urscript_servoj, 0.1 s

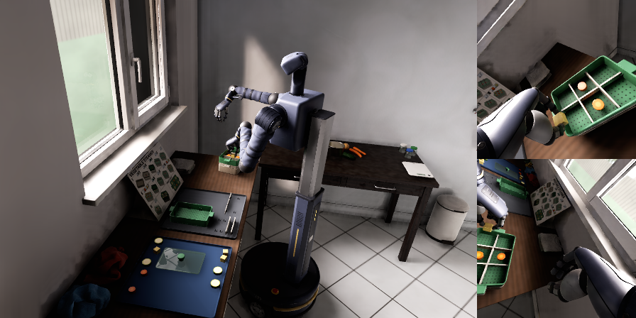R joints 72 23 -58 44 93 -77 -64, 681 -166 289, 0 0 -100, 22 98 0, 14, tips 15 32 125, 21 61 125, 4 61 126, -12 62 122, -28 63 109. L joints 20 -3 -47 99 -14 -102 60, 457 -19 151, -13 -3 -99, -94 -30 14, 9, tips 15 -31 124, 15 -64 125, 7 -45 63, -10 -43 56, -22 -42 51. Torso joints 854. Base. Camera -734 1555 1119, 53 -72 -45, -79 -61 5
servoj([1.2580, 0.3965, -1.0067, 0.7710, 1.6314, -1.3500, -1.1193]) # right
rq_move(219) # right
set_thumb([0.015, 0.032, 0.125]) # right
set_index([0.021, 0.061, 0.125]) # right
set_middle([0.004, 0.061, 0.126]) # right
set_ring([-0.012, 0.062, 0.122]) # right
set_little([-0.028, 0.063, 0.109]) # right
servoj([0.3461, -0.0466, -0.8223, 1.7315, -0.2472, -1.7794, 1.0551]) # left
rq_move(232) # left
set_thumb([0.015, -0.031, 0.124]) # left
set_index([0.015, -0.064, 0.125]) # left
set_middle([0.007, -0.045, 0.063]) # left
set_ring([-0.010, -0.043, 0.056]) # left
set_little([-0.022, -0.042, 0.051]) # left
set_torso([0.854])
set_base([0.000, 0.000, 0.0000])

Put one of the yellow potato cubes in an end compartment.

servoj([1.2566, 0.3994, -1.0068, 0.7790, 1.6312, -1.3494, -1.1146]) # right
rq_move(220) # right
set_thumb([0.015, 0.033, 0.124]) # right
set_ring([-0.012, 0.061, 0.122]) # right
servoj([0.4103, -0.0381, -0.8891, 1.6701, -0.1751, -1.7549, 1.1298]) # left
rq_move(255) # left
set_thumb([0.016, -0.049, 0.118]) # left
set_index([0.018, -0.047, 0.119]) # left
set_middle([0.007, -0.044, 0.063]) # left
